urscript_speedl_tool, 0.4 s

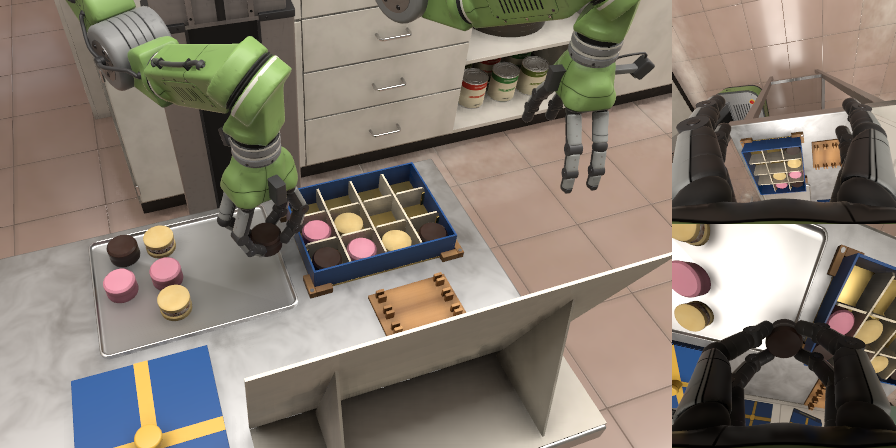R -90 666 577, 0 100 0, 81 0 59, 23, tips 19 -19 146, 18 20 146, -18 19 146, -18 -19 146. L 323 595 684, 0 100 0, 16 0 -99, 126, tips 19 73 147, 18 -74 146, -18 -74 146, -18 74 146. Base. Camera 1630, 1 75 67, 100 -1 0

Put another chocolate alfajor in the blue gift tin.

speedl(in_tool([-0.014, 0.227, 0.007, 0.02, 0.00, 0.58]), a=5) # right
rq_move(239) # right
set_thumb([0.000, 0.000, 0.000]) # right
set_index([0.000, 0.000, 0.000]) # right
set_middle([0.000, 0.000, 0.000]) # right
set_ring([0.000, 0.000, 0.000]) # right
speedl(in_tool([0.001, 0.000, 0.000, 0.00, 0.00, 0.00]), a=5) # left
rq_move(0) # left
set_thumb([0.000, 0.000, 0.000]) # left
set_index([0.000, 0.000, 0.000]) # left
set_middle([0.000, 0.000, 0.000]) # left
set_ring([0.000, 0.000, 0.000]) # left
set_base([0.000, 0.000, 0.000])
